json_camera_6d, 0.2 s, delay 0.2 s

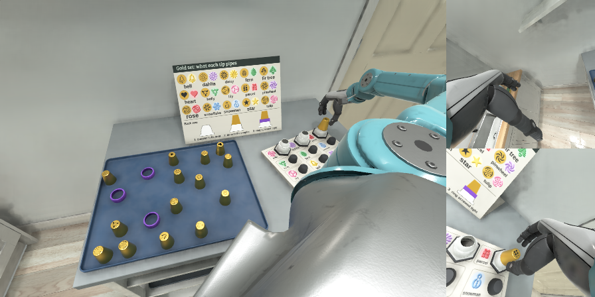R 402 -122 777, 0 69 72, -19 -71 68, 50, tips 15 14 125, 21 79 126, 4 79 125. L -506 -37 2, 0 70 72, 79 44 -43, 96, tips 15 12 123, 21 -106 124, 4 -106 125. Base. Head -52 46. Camera 1402, 0 -69 -72
{"right": {"position": [0.402, -0.122, 0.777], "rotation": [-0.983, 0.135, -0.128, -0.186, -0.707, 0.683], "gripper": 0.050, "thumb": [0.015, 0.014, 0.125], "index": [0.021, 0.079, 0.126], "middle": [0.004, 0.079, 0.125]}, "left": {"position": [-0.506, -0.037, 0.002], "rotation": [0.616, -0.566, 0.547, 0.788, 0.441, -0.430], "gripper": 0.096, "thumb": [0.015, 0.012, 0.123], "index": [0.021, -0.106, 0.124], "middle": [0.004, -0.106, 0.125]}, "base": [0.000, 0.000, 0.000], "head": [-0.907, 0.803]}

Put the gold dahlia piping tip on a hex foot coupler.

{"right": {"position": [0.347, -0.121, 0.749], "rotation": [-0.972, 0.170, -0.161, -0.234, -0.699, 0.675], "gripper": 0.050, "thumb": [0.016, 0.015, 0.125], "index": [0.021, 0.079, 0.126], "middle": [0.004, 0.079, 0.125]}, "left": {"position": [-0.506, -0.037, 0.002], "rotation": [0.616, -0.566, 0.547, 0.787, 0.441, -0.430], "gripper": 0.096, "thumb": [0.015, 0.012, 0.123], "index": [0.021, -0.106, 0.124], "middle": [0.004, -0.106, 0.125]}, "base": [0.000, 0.000, 0.000], "head": [-0.907, 0.803]}
